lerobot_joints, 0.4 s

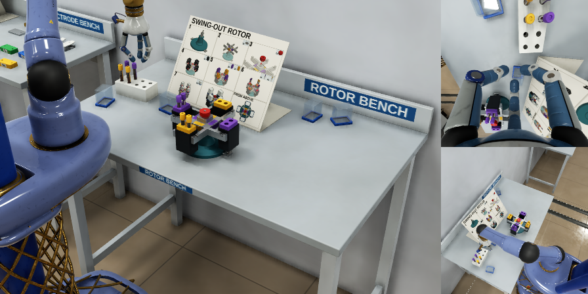R joints -52 39 -54 97 34 63 16, 520 115 181, 0 0 -100, 88 -48 0, 24, tips 0 -20 147, 17 10 147, -17 10 147. Torso joints 594. Base. Camera -783 -1144 943, 69 49 -53, 57 -82 -1
{"j1.pos": -52.5, "j2.pos": 38.7, "j3.pos": -54.4, "j4.pos": 97.1, "j5.pos": 34.5, "j6.pos": 62.9, "j7.pos": 16.4, "grip.pos": 17, "thumb_x.pos": 0.0, "thumb_y.pos": -19.6, "thumb_z.pos": 146.6, "index_x.pos": 17.2, "index_y.pos": 9.5, "index_z.pos": 146.7, "middle_x.pos": -17.3, "middle_y.pos": 10.1, "middle_z.pos": 146.9, "t1.pos": 594.2, "forward.pos": 0.0, "left.pos": 0.0, "turn_left.pos": 0.0}

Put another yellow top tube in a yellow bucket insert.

{"j1.pos": -52.5, "j2.pos": 44.3, "j3.pos": -48.8, "j4.pos": 86.1, "j5.pos": 35.5, "j6.pos": 65.5, "j7.pos": 15.9, "grip.pos": 17, "thumb_x.pos": 0.0, "thumb_y.pos": -19.7, "thumb_z.pos": 146.2, "index_x.pos": 17.4, "index_y.pos": 9.1, "index_z.pos": 146.5, "middle_x.pos": -16.9, "middle_y.pos": 9.7, "middle_z.pos": 146.7, "t1.pos": 593.5, "forward.pos": 0.0, "left.pos": 0.0, "turn_left.pos": 0.0}
